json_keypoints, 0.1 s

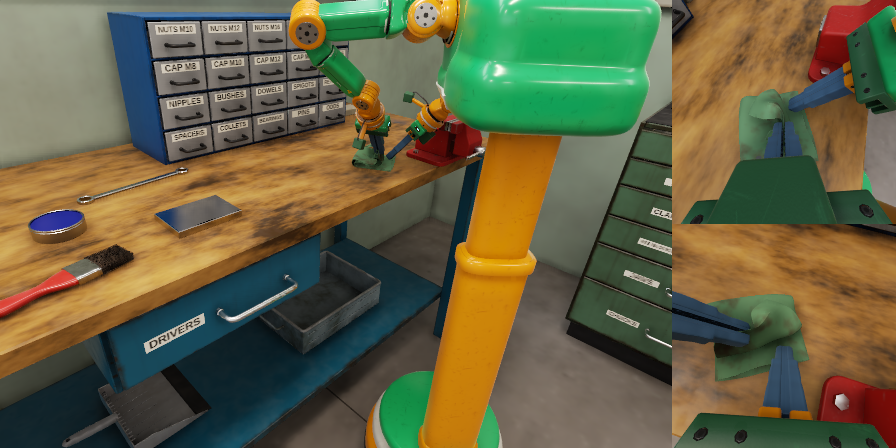R 322 174 897, 33 54 -77, 85 -52 0, 0. L 283 215 925, 62 -26 -74, -38 -93 1, 3. Camera -830 361 1293, 88 -3 -48, -1 -100 4
{"right": {"points": [282.4, 108.7, 990.1, 313.5, 178.8, 897.2, 330.6, 168.3, 897.2]}, "left": {"points": [208.8, 245.9, 1014.4, 278.4, 204.6, 925.1, 286.9, 225.5, 924.9]}}

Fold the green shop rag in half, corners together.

{"right": {"points": [282.7, 108.8, 989.1, 313.6, 178.7, 896.0, 331.0, 168.0, 896.0]}, "left": {"points": [208.2, 243.5, 1011.7, 278.0, 204.3, 921.7, 285.6, 222.8, 921.8]}}
